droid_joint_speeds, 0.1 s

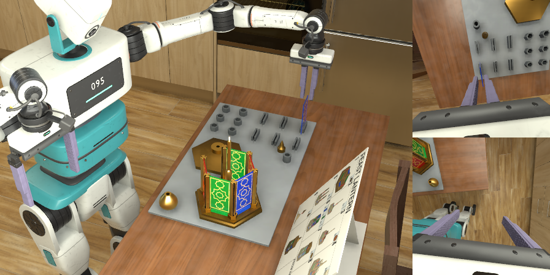R joints 120 71 -77 128 126 -115 66, 274 -291 1167, 0 0 -100, 0 -100 0, 128. L joints 101 62 -96 53 -88 96 -86, 502 573 1029, 0 0 -100, -97 -23 0, 18. Torso joints 401. Base. Camera 1096 -835 1997, -46 65 -61, 82 57 -1

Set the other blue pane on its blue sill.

[0.00, 0.00, 0.00, 0.00, 0.00, 0.00, 0.00, 0.00, -0.08, 0.02, 0.00, 0.04, 0.01, -0.08, 0.01, 0.86, 0.000, 0.000, 0.000, 0.00]
